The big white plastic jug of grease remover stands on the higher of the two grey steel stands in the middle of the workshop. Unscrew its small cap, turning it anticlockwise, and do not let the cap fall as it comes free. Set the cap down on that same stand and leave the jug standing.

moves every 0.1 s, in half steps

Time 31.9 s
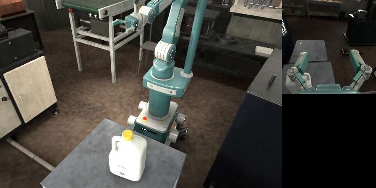C538 R482569458440508421421486559070

R498498502
R500506496504498500500
R502516486508496501500
R506536467520492498500
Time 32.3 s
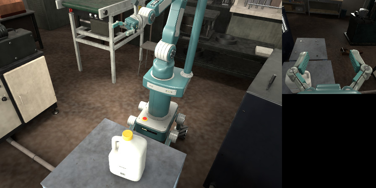C538 R483572455441512420419483556070

R508560451535488494500
R509572442547486490500
R511570442549484490500
R513568442549482490500
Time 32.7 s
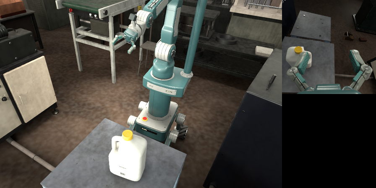C538 R485588443452543423412472539070

R513570440549480490500
R514572436547478490500
R514572434542478495500
R512574432532476500500
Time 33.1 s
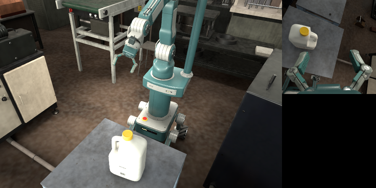C538 R488605428467570436406467513070

R513576430521476505500
R513578430513476510500
R513580430509474511500
R512576434517476506500
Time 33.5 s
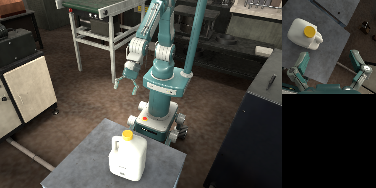C538 R490621414473575439408461493070

R511574440532478500500
R510568450543480493500
R509560461549482488500
R508554467551482486500
